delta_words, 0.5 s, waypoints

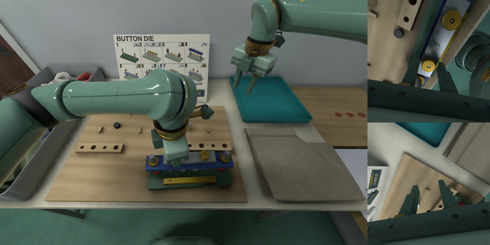R 200 300 408, 0 100 0, 67 0 -74, 39. L -25 362 184, 0 100 0, 23 0 -97, 36. Base. Head 0 50. Camera 499, 0 77 64, 100 0 0

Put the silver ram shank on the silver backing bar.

R right 0 L left 10 up 26 away 7 ccw 1 E500500
